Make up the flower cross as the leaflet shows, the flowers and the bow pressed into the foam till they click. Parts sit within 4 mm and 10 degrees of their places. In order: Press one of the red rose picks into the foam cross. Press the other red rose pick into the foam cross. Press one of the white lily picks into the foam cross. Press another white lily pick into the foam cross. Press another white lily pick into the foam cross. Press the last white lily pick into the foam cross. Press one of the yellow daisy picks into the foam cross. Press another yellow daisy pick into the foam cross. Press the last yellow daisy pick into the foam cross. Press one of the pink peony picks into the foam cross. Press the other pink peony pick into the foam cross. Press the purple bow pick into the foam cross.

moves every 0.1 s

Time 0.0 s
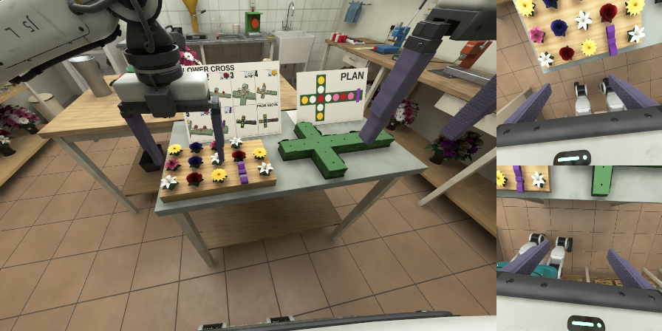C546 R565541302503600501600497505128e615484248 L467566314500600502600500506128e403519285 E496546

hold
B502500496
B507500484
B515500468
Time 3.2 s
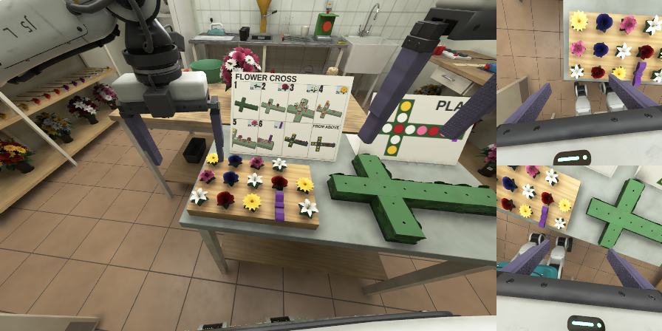C546 R564541302503600501600497505128e616484245 L467566314500600502600500506128e404519287 E496546

B500500552
B500500544
B500500535
B500500525
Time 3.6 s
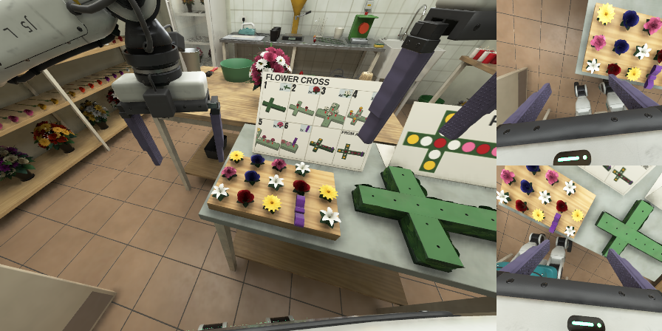C546 R564541302503600501600497505128e615484247 L467566314500600502600500506128e403519285 E496546

L501500500 B500500514
R501500499
hold
hold
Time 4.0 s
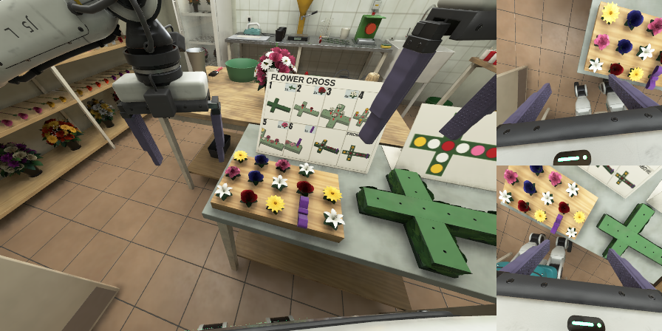C546 R564541302503600501600497505128e615484248 L467566314500600502600500506128e402519285 E496546

hold
hold
E488500
E463500
E435500
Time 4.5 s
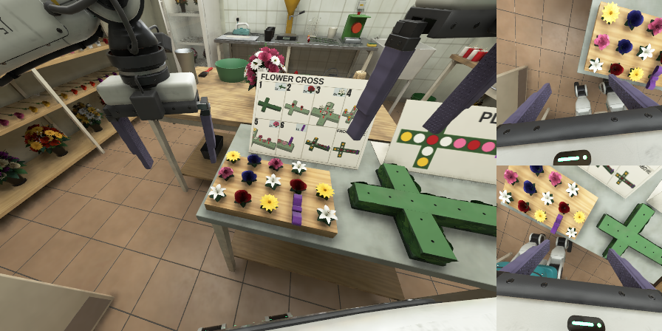C546 R558541307503600502599497514128e613484257 L460566311500600502599500515128e398519276 E491546

E420500
E429500
E455500
hold
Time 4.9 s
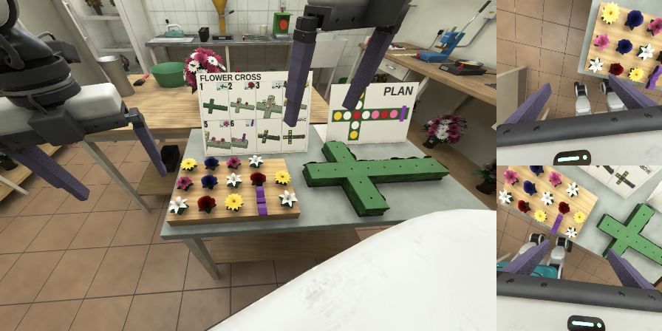C546 R534541320502600502591497540128e601484287 L438566297499600502591500541128e389519246 E475546

hold
hold
hold
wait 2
R500500500500500500460 L493500492e494495490
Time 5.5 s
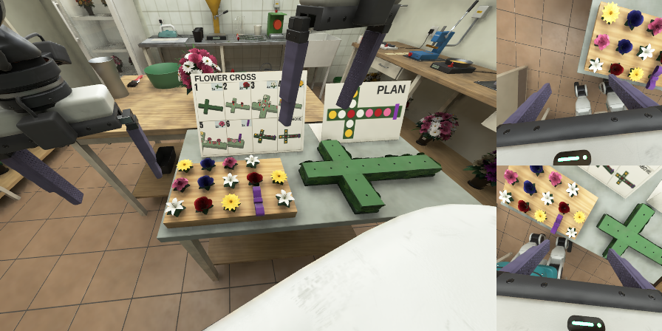C546 R533541321502600502591497542128e600484288 L437566296499600502591500542128e388519245 E474546

R500500500500500500460 L485501483e487490478
R500499499500500500460 L476500474e482487466
L470499468e479493459
R500500500 L466499465e478502456
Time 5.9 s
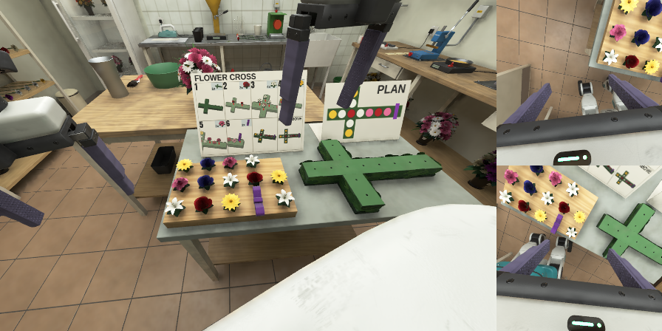C546 R533541321502600502591497542128e600484288 L426565284499600502591500542128e381515231 E474546

L463499463
L462499462
R500500500500500500460 L463499462
R500500500500500500474 L466499463
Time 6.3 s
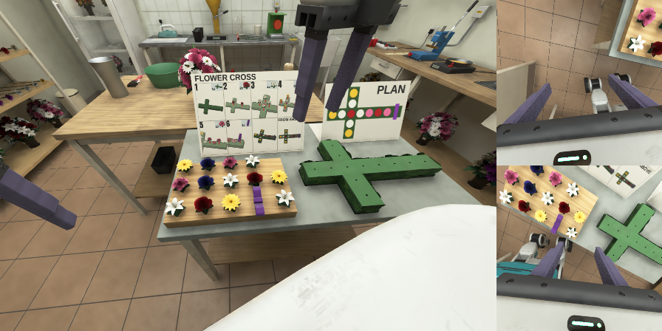C546 R533541321502600502591498542062e600484288 L410565268500600503591499542128e373520210 E474546

L469500466
L475501474
L482501482
L491500491
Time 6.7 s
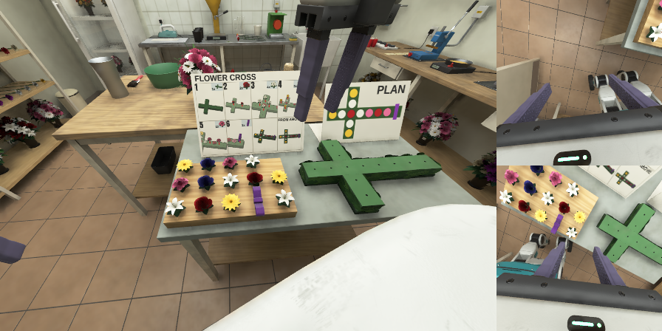C546 R533541321502600502591498542062e600484289 L400566257500600502591499542128e371524195 E474546

L497500497
hold
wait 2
R501500501
R504500503500502500500
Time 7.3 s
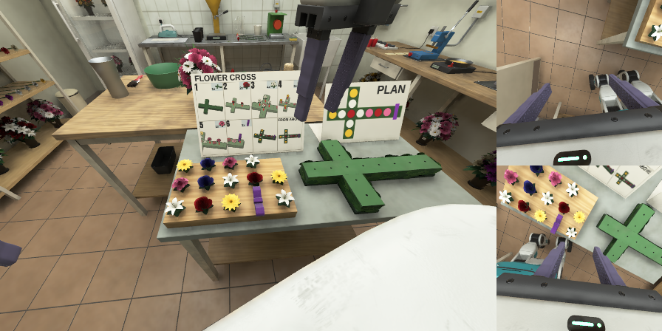C546 R533541321502600502591497541062e600484288 L400566257499600502591500542128e371525194 E474546

R509500505501504501500
R513500507501505502500e512505493
R517500508501507503500e515507491
R520501510501508504500e518511491
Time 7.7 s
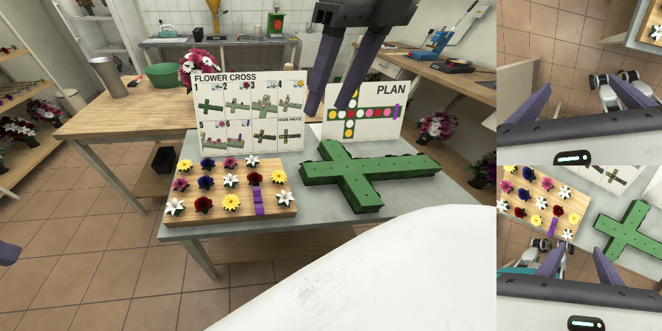C546 R539541324498600504594500533062e605487286 L400566257499600502591500542128e371525194 E474546

R524503511501509504500e520514490
R526506511500510505500e521517490
R527509511499511505500e522521490
R528512511499511506500e522525491 Le500497499
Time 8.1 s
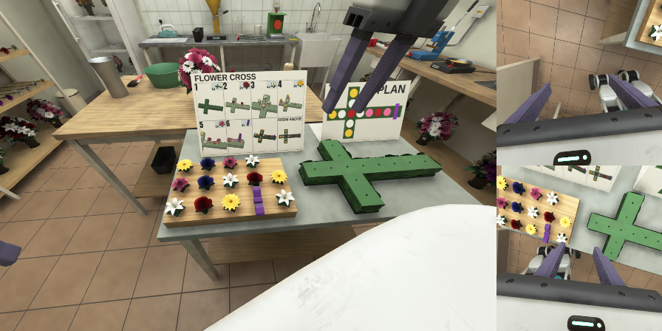C546 R551544329490599504598509518062e614494282 L400565257499600502591500542128e371525194 E474546

R526516510498510507500e523529492
R522520508497510507500e521532495
R518525507497509507500e517535497
R511528506496506507500e514538500
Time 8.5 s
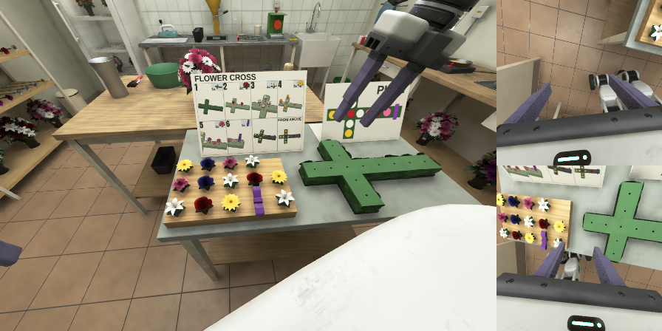C546 R560554332478598501598521503062e623510279 L400566257499600502591500542128e371524194 E474546

R504531505495504507500e510540506
R496533504494503507500e505540510
R487534503494500506500e500540514
R479533502495497505500e494539519
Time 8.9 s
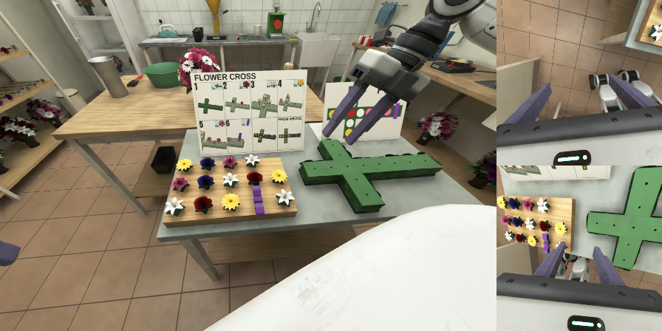C546 R557566334469595495595531499062e626527284 L400565257499600502591500542128e371524194 E474546

R472530501496495504500e489536523 Le501499500
R466527499496493503500e484532527
R459525498498490501500e478527531
R457522497499489499500e475520531
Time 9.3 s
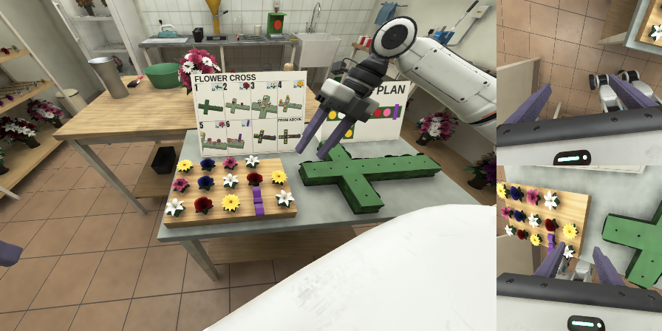C546 R540581333467593485593535509062e619542295 L400566257499600502591500542128e371524194 E474546

R459517496500489498500e473513530
R460514495502488497500e471507529
R462511494503487496500e470501527
R465508494505488495500e470496525
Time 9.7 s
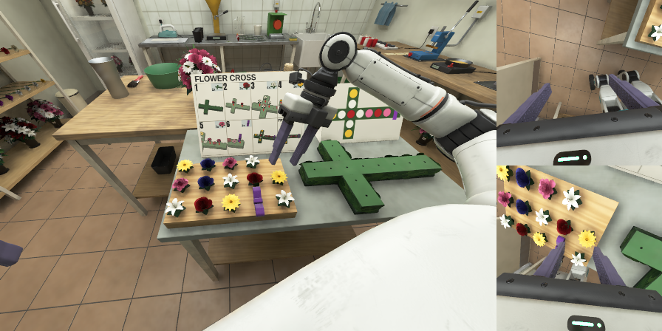C546 R523586331475595482592529528062e606546309 L400566257499600502591500542128e371524194 E474546

R469507495506489494500e470492523
R473505496507489493500e471489520
R478503498507490493500e472486517
R482502499508491493500e475485514
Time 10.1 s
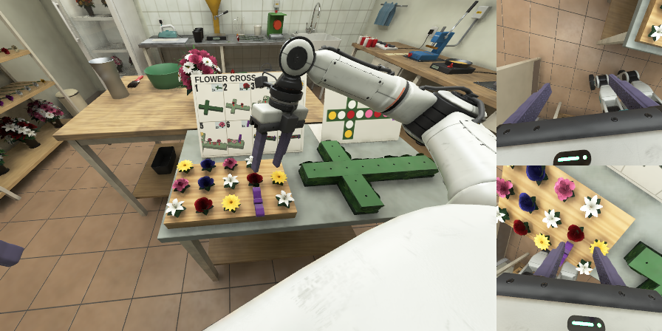C546 R512589330489599489588515544062e592541318 L400566257499600502591500542128e371524194 E474546

R485501500508492494500e478485511 Le500502500
R488500500507493494500e481485509
R491500501506495494500e483486506
R494500502505496495500e485488505
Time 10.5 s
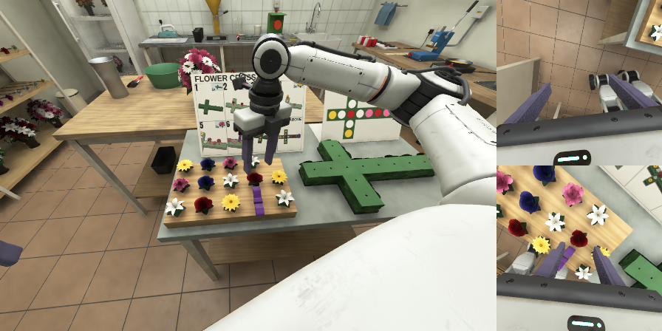C546 R507588330499600499584501554062e583534323 L400566257499600502591500542128e371524194 E474546

R496500502504497497500e490492503
R497499501503498498500e493494502
hold
R499500500501499500500
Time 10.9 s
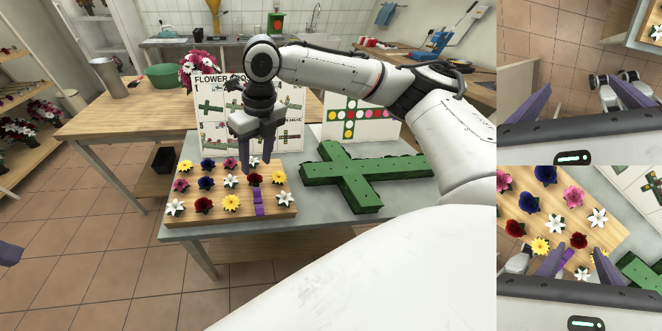C546 R506589331502600502583497556062e580532324 L400566257499600502591500542128e371525194 E474546

hold
hold
R499508500
R498516501
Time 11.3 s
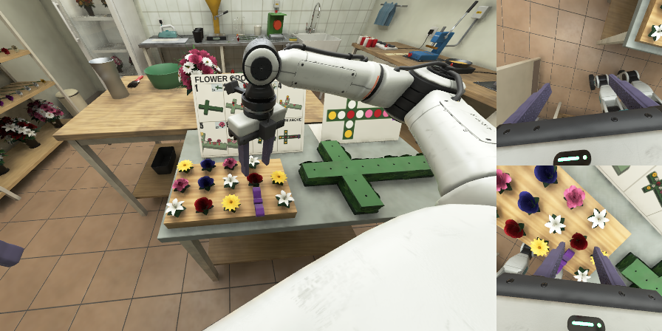C546 R506591331502600503583497556062e580533324 L400566257499600502591500542128e371525194 E474546

R499523501
R500526500
R500525499
R500522500
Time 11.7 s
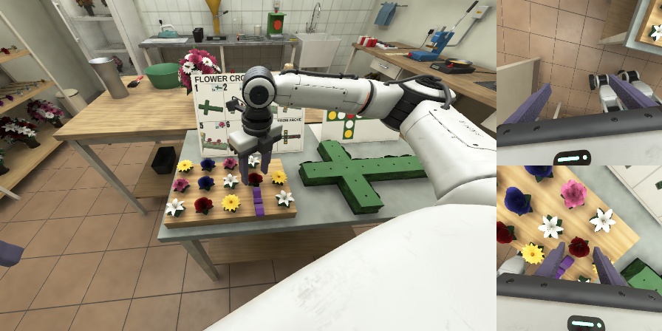C546 R506602331502600503583497556062e580538323 L400566257499600502591500542128e371525194 E474546

R500516500
R500510500
R499505500
hold
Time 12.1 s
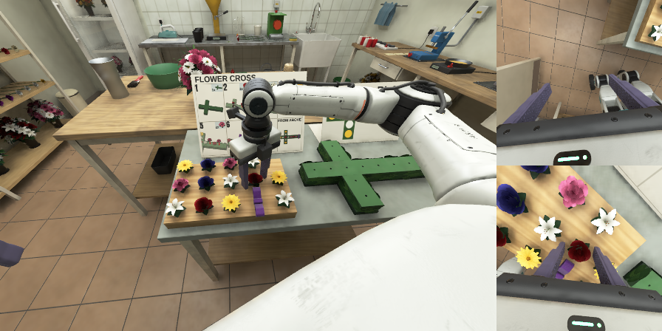C546 R505606331502600503583497556062e580540323 L400566257499600502591500542128e371525194 E474546

R500500500
hold
R500499500500500500460
R500500500500500500460
R500500500500500500460
hold
R500500500500500500490
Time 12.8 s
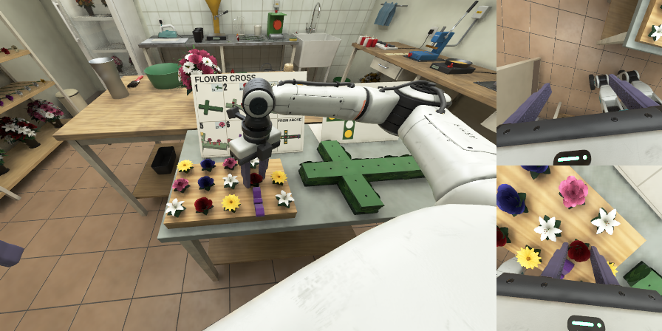C546 R506605331502600503583497556048e580540323 L400566257499600502591500542128e371525194 E474546

R500500500500500500490
R500498500500500500490
R500487501
R500474501
R502463500e500481500 Le500501500
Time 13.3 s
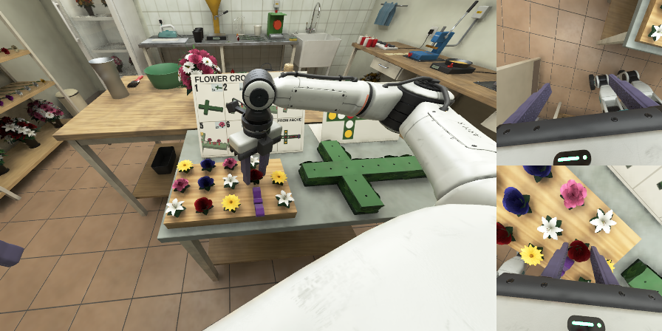C546 R506600331501600503583497556048e580538323 L400566257499600502591500542128e371525194 E474546

R507458500
R519458502
R533464505
R545477507
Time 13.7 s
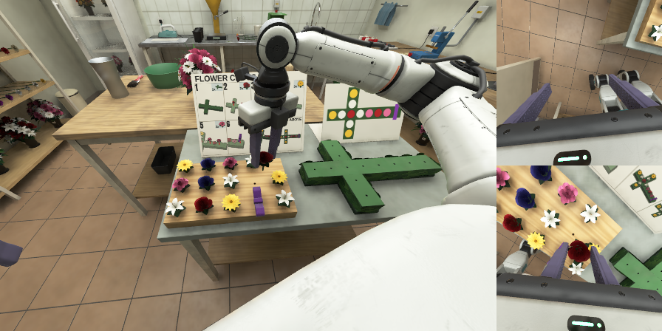C546 R514582332501600503583497556048e587530321 L400566257499600502591500542128e371524194 E474546

R551489509
R554496509
R555498509
R555499509
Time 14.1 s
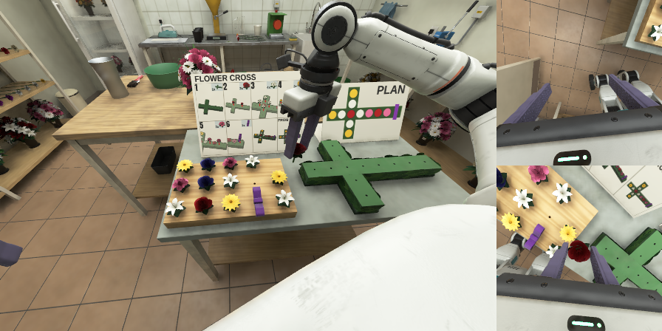C546 R537578336501600503583498556048e605531310 L400566257500600502591500542128e371524194 E474546

R555500509
R555500509
R555500509
R555500509
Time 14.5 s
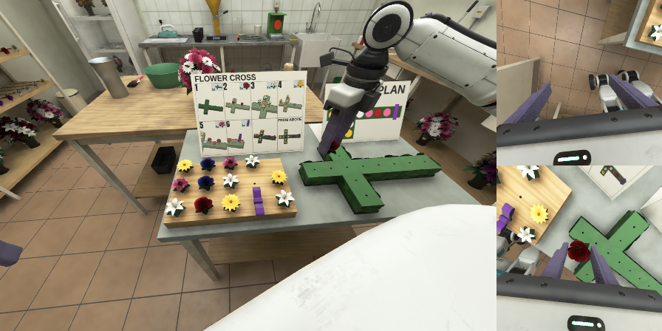C546 R561578340501600503582498556048e619533296 L400566257500600502591500542128e371524194 E474546

R554501510
R554501509
R553500507
R554499508
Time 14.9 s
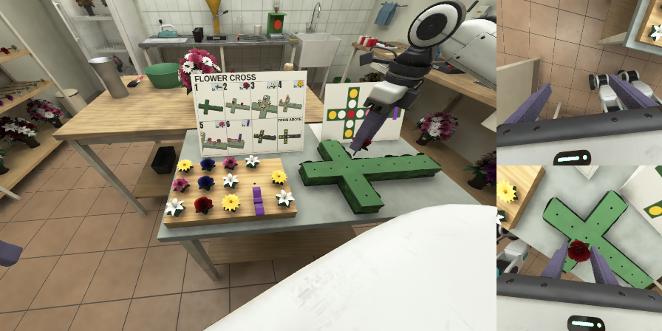C546 R585579343501600502583498556048e626534284 L400566257499600502591500542128e371524194 E474546

R554499509e507503485
R555499509500501499500e505504489
R555500509e504503492
R555500510e503501495
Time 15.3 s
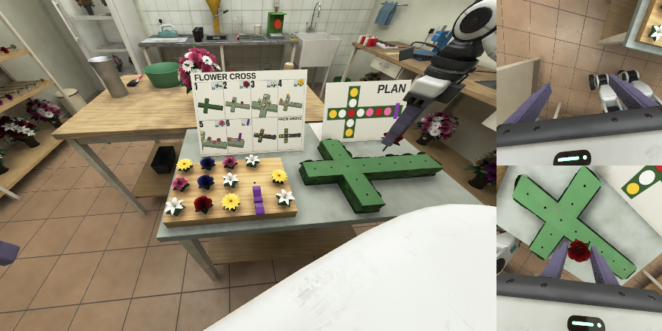C546 R609577347501600502583498556048e629534278 L400565257499600502591500542128e371524194 E474546

R553504510
R544519507
R532533505
R517534504
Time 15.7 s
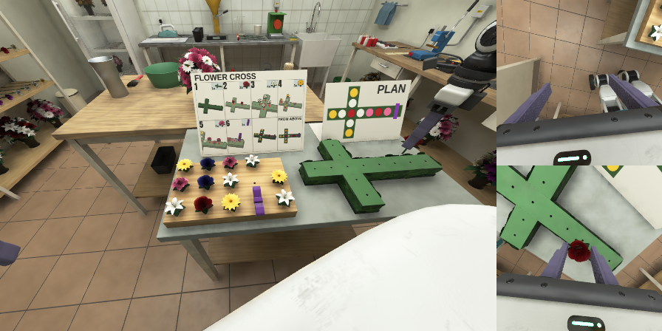C546 R629585350501600502583498556048e629534276 L400565257499600502591500542128e371524194 E474546

R506527503
R500515501
hold
hold
